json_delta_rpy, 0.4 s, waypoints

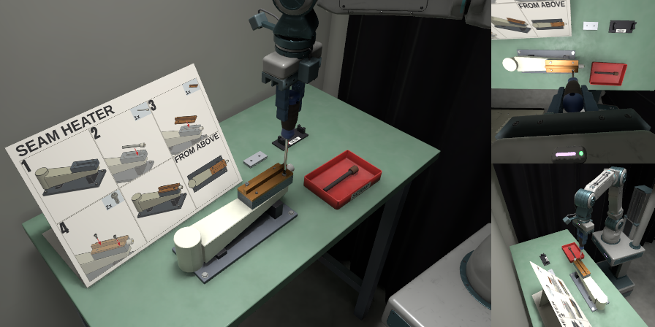R 452 259 273, 1 0 -100, 22 -97 0, 31. Camera -62 712 730, 62 -43 -66, -57 -82 -1

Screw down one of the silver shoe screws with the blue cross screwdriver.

{"arm": {"position": {"x": -0.1, "y": 0.3, "z": -0.1}, "rotation": {"roll": 0.1, "pitch": 0.0, "yaw": -18.7}, "grip": 0.19}}
